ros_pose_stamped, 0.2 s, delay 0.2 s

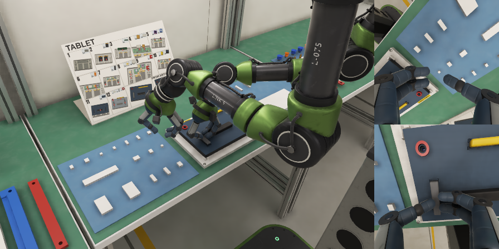R 387 169 36, 0 0 -100, 0 -100 0, 5, tips 0 -11 128, 12 11 130, -12 11 130. L 422 310 101, 0 0 -100, 72 69 0, 23, tips 0 20 129, 12 -20 130, -12 -20 131. Base. Camera -182 676 722, 61 -47 -64, -60 -80 2
right_pose: {position: {x: 0.3871, y: 0.1686, z: 0.0362}, orientation: {x: 1.000, y: 0.002, z: 0.002, w: 0.000}}
right_gripper: {position: 0.0050}
right_thumb: {thumb_x: 0.0000, thumb_y: -0.0110, thumb_z: 0.1282}
right_index: {index_x: 0.0115, index_y: 0.0111, index_z: 0.1300}
right_middle: {middle_x: -0.0115, middle_y: 0.0111, middle_z: 0.1300}
left_pose: {position: {x: 0.4222, y: 0.3099, z: 0.1011}, orientation: {x: 0.394, y: 0.919, z: -0.001, w: 0.000}}
left_gripper: {position: 0.0231}
left_thumb: {thumb_x: 0.0000, thumb_y: 0.0204, thumb_z: 0.1291}
left_index: {index_x: 0.0115, index_y: -0.0199, index_z: 0.1303}
left_middle: {middle_x: -0.0115, middle_y: -0.0197, middle_z: 0.1305}
base: {forward: 0.0000, left: 0.0000, turn_left: 0.000}

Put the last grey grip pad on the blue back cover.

right_pose: {position: {x: 0.3875, y: 0.1682, z: 0.0280}, orientation: {x: 1.000, y: -0.007, z: 0.002, w: 0.001}}
right_gripper: {position: 0.0016}
right_thumb: {thumb_x: 0.0000, thumb_y: -0.0091, thumb_z: 0.1268}
right_index: {index_x: 0.0115, index_y: 0.0102, index_z: 0.1298}
right_middle: {middle_x: -0.0115, middle_y: 0.0102, middle_z: 0.1294}
left_pose: {position: {x: 0.4223, y: 0.3100, z: 0.1011}, orientation: {x: 0.394, y: 0.919, z: -0.001, w: 0.000}}
left_thumb: {thumb_x: 0.0000, thumb_y: 0.0211, thumb_z: 0.1289}
left_index: {index_x: 0.0115, index_y: -0.0200, index_z: 0.1302}
left_middle: {middle_x: -0.0115, middle_y: -0.0198, middle_z: 0.1304}
base: {forward: 0.0000, left: -0.0001, turn_left: 0.000}
